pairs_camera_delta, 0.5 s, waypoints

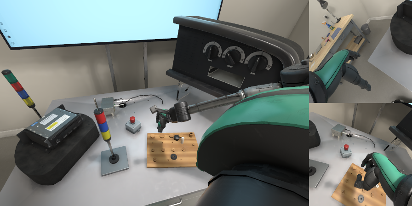R 16 117 692, -31 77 55, -12 -61 78, 16, tips 17 25 106, 17 67 107, 6 44 73, -10 40 65, -21 39 59. L -509 330 334, 0 79 61, 97 14 -18, 96, tips 15 12 123, 21 -106 124, 4 -106 125, -13 -107 122, -28 -104 102. Base. Head -42 38. Camera 1486, 0 -79 -62

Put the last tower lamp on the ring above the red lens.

R: position x=+166 y=+69 z=+110 rotation rx=-0.3 ry=+6.9 rz=+5.1 grip=+1 thumb thumb_x=+0 thumb_y=+0 thumb_z=+0 index index_x=+0 index_y=+1 index_z=+1 middle middle_x=+0 middle_y=+0 middle_z=+1 ring ring_x=+0 ring_y=+0 ring_z=+1 little little_x=+0 little_y=+1 little_z=+1 | base forward=+0 left=+0 turn_left=+0.0
